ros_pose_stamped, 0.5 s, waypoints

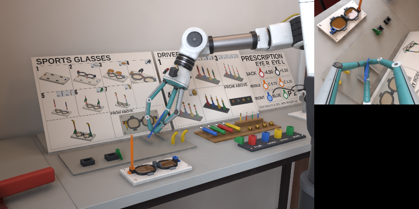R 509 69 56, 1 47 -88, 99 14 9, 2, tips 0 -5 199, 10 6 199, -4 3 199. Camera -278 584 369, 81 -54 -24, -55 -83 0
pose: {position: {x: 0.5094, y: 0.0692, z: 0.0563}, orientation: {x: -0.628, y: -0.738, z: -0.191, w: 0.154}}
gripper: {position: 0.0015}
thumb: {thumb_x: 0.0000, thumb_y: -0.0046, thumb_z: 0.1988}
index: {index_x: 0.0103, index_y: 0.0055, index_z: 0.1987}
middle: {middle_x: -0.0039, middle_y: 0.0035, middle_z: 0.1991}

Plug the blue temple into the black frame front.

pose: {position: {x: 0.4746, y: 0.0776, z: 0.0605}, orientation: {x: -0.854, y: -0.473, z: -0.089, w: 0.195}}
gripper: {position: 0.0000}
thumb: {thumb_x: 0.0000, thumb_y: 0.0010, thumb_z: 0.1970}
index: {index_x: 0.0039, index_y: 0.0019, index_z: 0.1965}
middle: {middle_x: 0.0037, middle_y: -0.0018, middle_z: 0.1961}
